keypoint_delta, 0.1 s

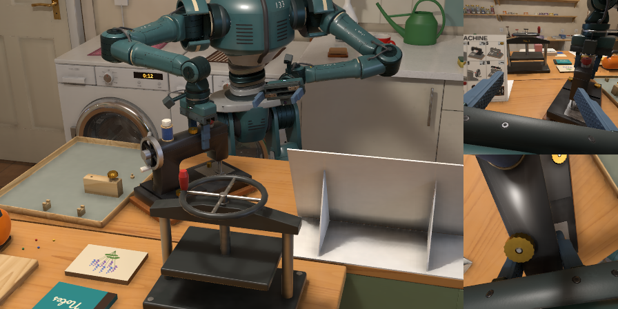R -108 725 1672, 0 100 0, -63 0 78, 44. L 107 658 1800, -37 6 -93, -90 21 38, 110. Base. Camera 888, -1 42 91, 100 3 0

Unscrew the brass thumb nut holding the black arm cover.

R516496493491500506509500495 L503500499499500500499501500 B500500500
